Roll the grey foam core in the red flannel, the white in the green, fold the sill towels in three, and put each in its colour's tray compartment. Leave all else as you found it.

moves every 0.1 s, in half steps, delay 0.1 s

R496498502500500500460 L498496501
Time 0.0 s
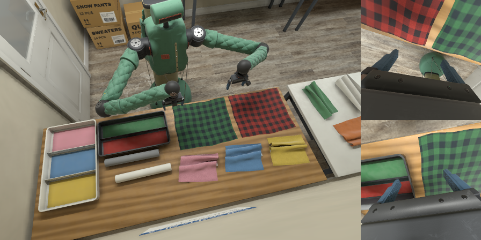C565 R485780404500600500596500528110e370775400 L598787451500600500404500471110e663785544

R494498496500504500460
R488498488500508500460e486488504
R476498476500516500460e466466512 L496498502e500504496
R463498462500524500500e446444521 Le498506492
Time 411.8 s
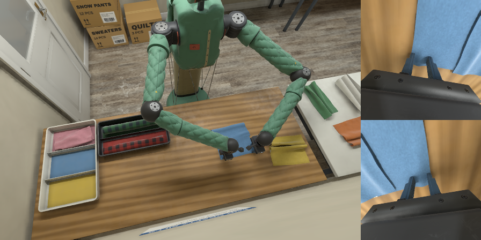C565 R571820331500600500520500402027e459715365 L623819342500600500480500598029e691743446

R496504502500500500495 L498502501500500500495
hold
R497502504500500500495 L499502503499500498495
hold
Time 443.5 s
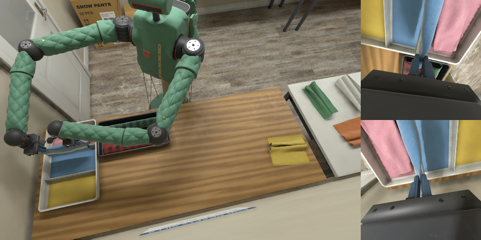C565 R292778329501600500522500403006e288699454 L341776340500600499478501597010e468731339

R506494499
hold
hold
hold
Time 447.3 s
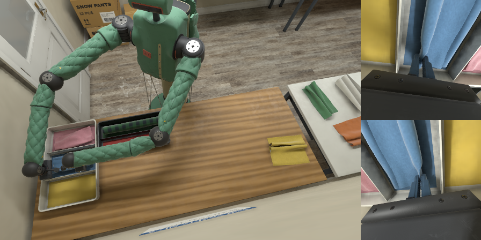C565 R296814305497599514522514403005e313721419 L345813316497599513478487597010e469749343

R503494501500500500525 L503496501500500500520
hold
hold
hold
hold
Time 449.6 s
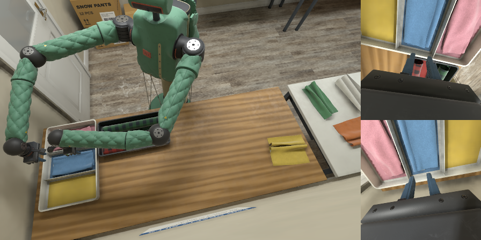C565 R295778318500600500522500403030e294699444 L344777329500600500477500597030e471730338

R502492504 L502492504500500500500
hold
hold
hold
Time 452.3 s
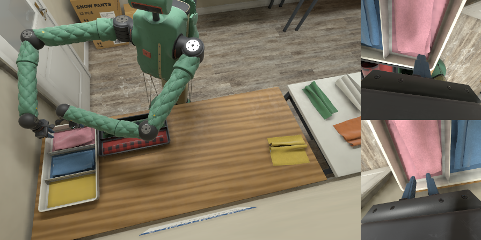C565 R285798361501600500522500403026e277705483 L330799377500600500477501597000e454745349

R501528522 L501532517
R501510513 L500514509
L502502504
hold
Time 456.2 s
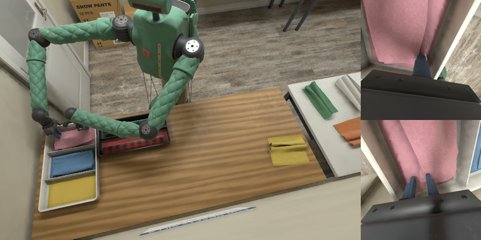C565 R282817366507596473521472406026e274716498 L329816381500600500477500597000e453754353

R504500500 L503502501
R503500501 L503502501
R502500499 L503500501
R502500499 L503500501
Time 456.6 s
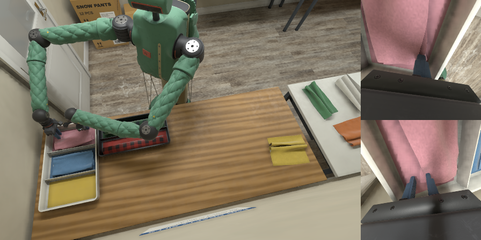C565 R282818365507596473521472406026e274717498 L330817381500600500477500597000e453754353

R504500500
hold
hold
R503500501500500500488
R504500498497500499500
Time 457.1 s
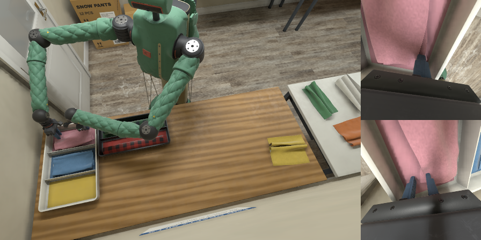C565 R282818365506596473521472406026e274717498 L330817381500600500478500597000e453754353

R505500497495500498500
R505498496493500499500
R505496496493500499500 L501498502
R505498496493500499500
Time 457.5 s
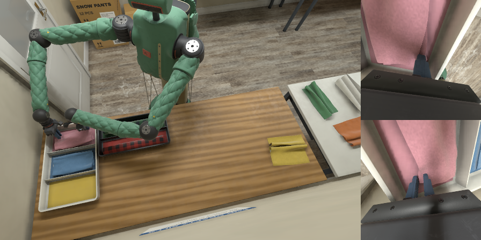C565 R283818364507595470521469407014e274717498 L330817381500600500477500597000e453754353

R504498498
R502498499497500499497
R504498498500500500493
R502498499500500500504
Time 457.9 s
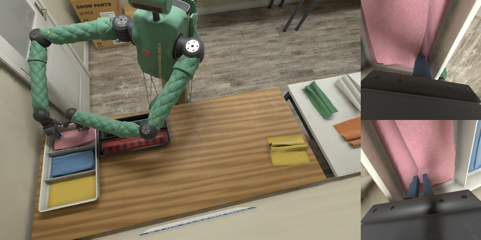C565 R283818364508594467521466408005e274718499 L329817381500600500477501597000e453754353

R503496501500500500509 L503498501
hold
hold
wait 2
R503494501503500501500 L503494501
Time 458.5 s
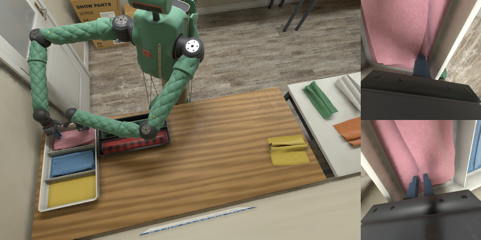C565 R283818364508594467521466408014e274718499 L329817381500600500477500597000e453754353

R503488501505500502500 L502488499
R503478501509500505500 L501480497
R504472503511500506500 L501476497
R504474503511500504500 L500478500
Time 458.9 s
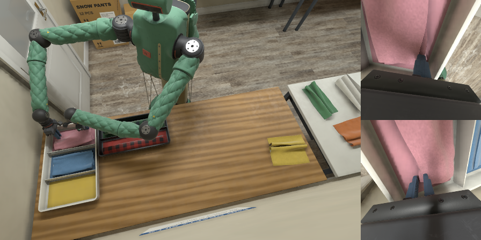C565 R283816364506596471521471407014e274716497 L329815380500600500477500597000e453753352

R503482501507500501500 L501484502
R500490500504500500500 L502490504
R503494501503500501500
R503496501
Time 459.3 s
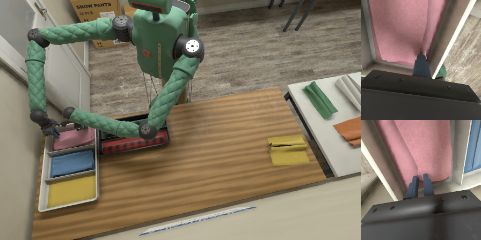C565 R283814364505597476522475406014e274715496 L329813380500600500477500597000e452752352

hold
R503496501500500500520 L503496501499500503534
R501496497503500501500 L504496498
R497494493508500503500 L504494494498500501500
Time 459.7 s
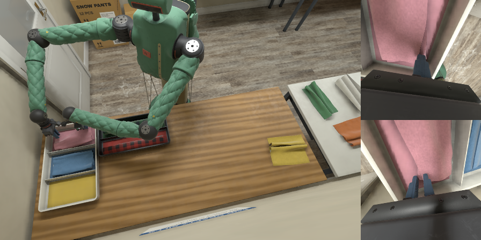C565 R283814364505597476522476405014e274715496 L329813380500600499477500597000e452752352

R493492485514500502500 L506492489
R488490484517500503500 L507490486497500499500
R491492485515500504500 L506492489
R492492493511500504500 L504492494
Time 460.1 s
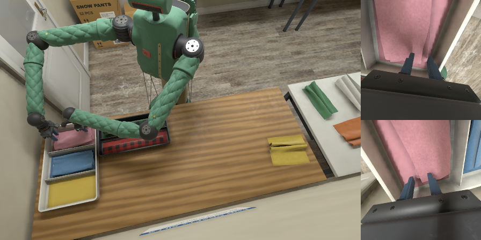C565 R280813361504599486522485404034e276714487 L330812378500600498477502597034e453751351

hold
R499494503503500501500 L502494499
hold
hold
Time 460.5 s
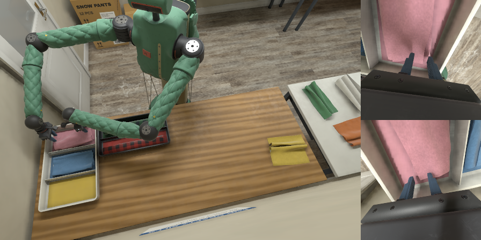C565 R279812360502599489522489403034e276713486 L330811377500600498477502597034e453751351

hold
R502502499 L503502501
R500506500 L504506503
R498514501 L504512503
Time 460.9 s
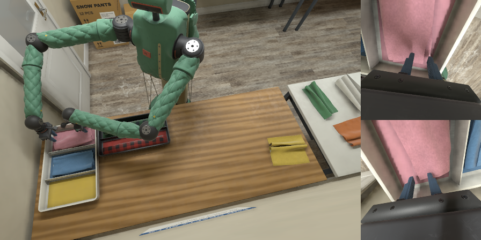C565 R279813360502599490522490403034e276714485 L330811377500600498477502597034e453751351

R497518499e506512475 L503516501
R499518498 L503516501e489508510
R501510497 L504512500
hold
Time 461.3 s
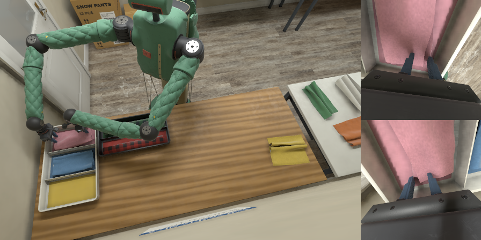C565 R278817359502599490522490403034e277714483 L330815377500600498477502597034e453752352

R504500503
hold
hold
hold
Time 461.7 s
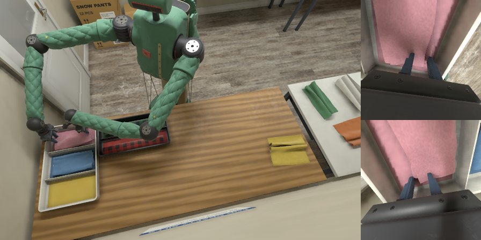C565 R278818360502599490522489403034e277714483 L330816377500600498477502597034e454753352

R503498501 L503500501
R503500501 L503502501
R503500501 L503502501
R503502501 L503502501
L503502501
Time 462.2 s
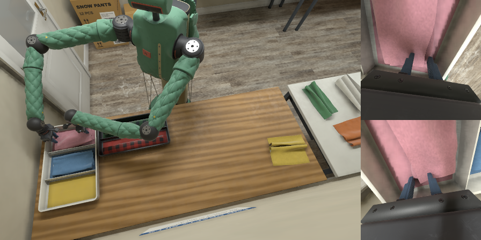C565 R278818359502599490522489403034e277714483 L330817377500600498477502597034e454753352

L503502501
L501502502
hold
R503500501
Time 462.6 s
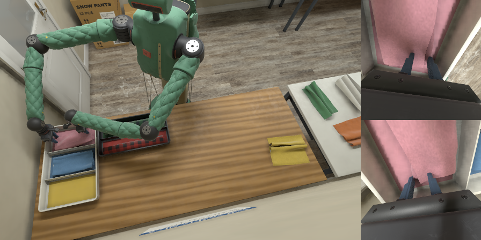C565 R278818359502599490522489403034e277715483 L330817377500600498477502597034e454753352

L503500501
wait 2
R503500501500500500490 L503500501500500500490
R502500499500500500490 L504500498500500500490
R503502496498500501490 L503500496497500499490
R504500494497502499490 L504500494497500499490
R505500496497502499500 L505502496
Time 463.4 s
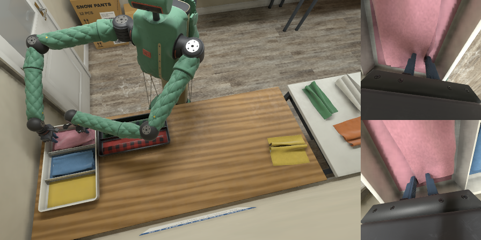C565 R278818359503599489523488403024e277715483 L330817376500600497477503597025e453753352

R503502496497500499497 L505502496500500500497
hold
L504500498
hold
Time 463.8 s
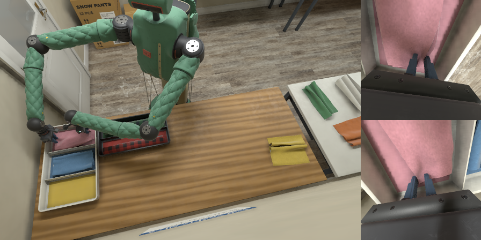C565 R279818358504599487522486403019e277715483 L330817375501600496477504597019e453753352

hold
hold
R503500501500500500490 L503502501499500498504
hold
R502502499
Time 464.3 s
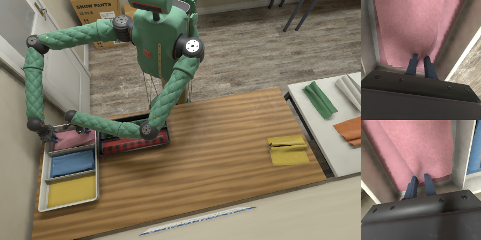C565 R279818358504599487522486403016e277715483 L330817375501600496477504597019e453753352

R504502498498500501500
R505502496 L504500500501500502497
hold
R504500498
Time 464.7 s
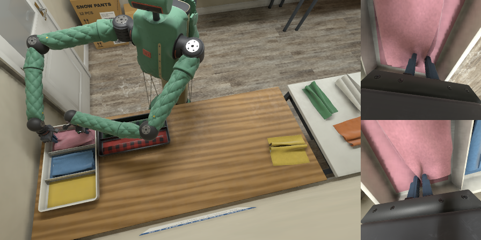C565 R279818357504599486522485404009e277716483 L330817375501600496477504597023e453753352

R503500501499502503504
hold
R501500502500500500500
R503500501500500500497
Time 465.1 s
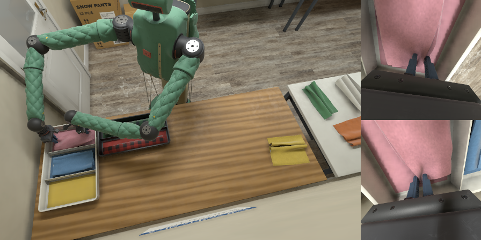C565 R279818356503599485522485404013e277716482 L330817375501600496477504597020e454753352

hold
R502500504500500500497
hold
hold
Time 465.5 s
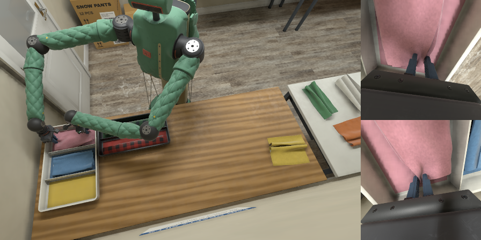C565 R279818356503599485522484404011e277716483 L330817375501600496477504597020e454753352

hold
R503500501501500502495
R503502501501500502495
R504502500
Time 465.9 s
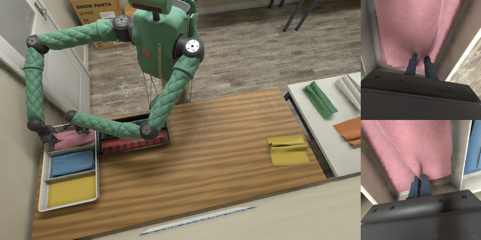C565 R279818356503599485522484404006e277716483 L330817375501600496477504597020e454753352

R504500500
hold
R503500501502500499490
hold
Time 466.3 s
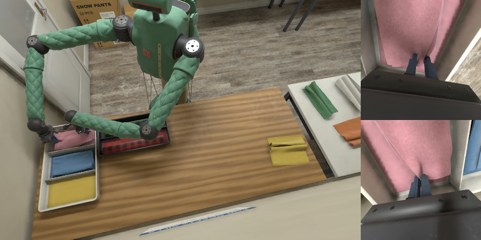C565 R279818356503599485522485404006e277716482 L330817375501600496477504597020e454753352

hold
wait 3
L503496501500500500493
hold
L504494503
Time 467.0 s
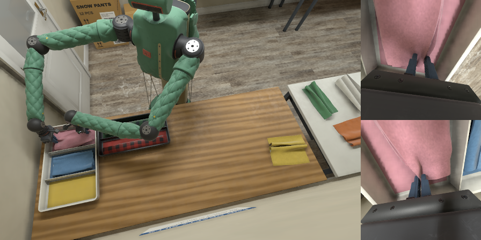C565 R280818356504599485522485404005e277716482 L330817375501600496477504597020e454753352

L504492503
L503490501
hold
L503494501
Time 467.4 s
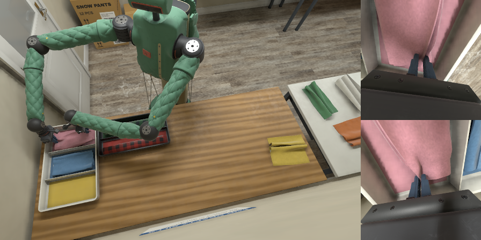C565 R280818356504599485522485404005e277716482 L330816375501600496477504597014e454752352

L503496501500500500504
hold
hold
L503496501500500500496
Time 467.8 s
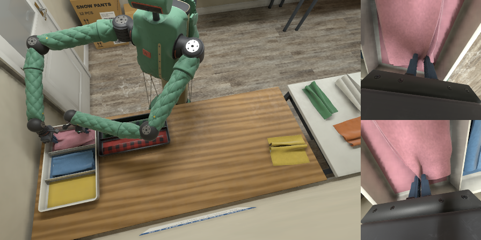C565 R280818356504599485522485404005e277716482 L330816375501600496477504597018e454752351

hold
hold
L501496502500500500493
L501496502500500500493
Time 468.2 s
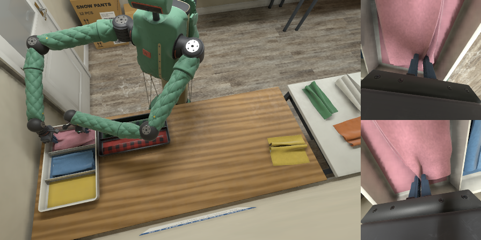C565 R280818356504599485522485404005e277716482 L330816375501600496477504597010e454752351

L503496501500500500495
L503498501500500500495
hold
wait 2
R503492501503500501500 L505488496
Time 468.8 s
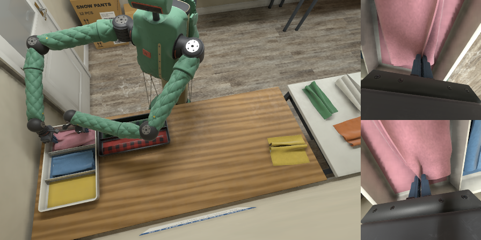C565 R280818356504599485522485404005e277716482 L330816375501600496477504597004e453752352

R503480501505500502500 L506478489
R504464498511500504500 L510466480501498502500
R504448498513502505500 L514456474503498501500
R505436497515502504500 L515446471
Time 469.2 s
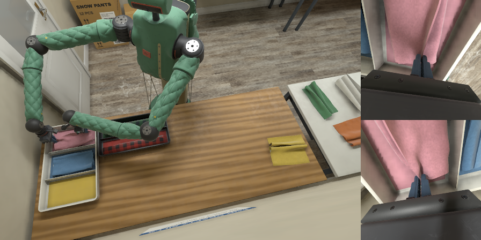C565 R280814356502599490523490403005e277714481 L331812372501600497477503597004e455751350

R506430499514500502500 L512440474503500501500
R507428497512500501500 L511434482503500501500e498472492
R506428495507500501500 L508432485e497468493
R506428495505500502500e509476476 L507428490e491468495
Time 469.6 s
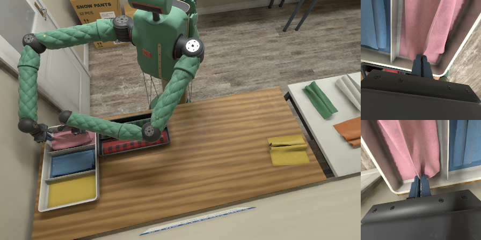C565 R280801355501600499522499402004e278708478 L333800367500600499477501597004e458746347

R505428497e507476481 L507428492502500499500e490472498
R506426499e505478487 L506426495e488470499
R504426500e504482489 L505426496e487470500
R505426497e505484487 L505430497e487470501
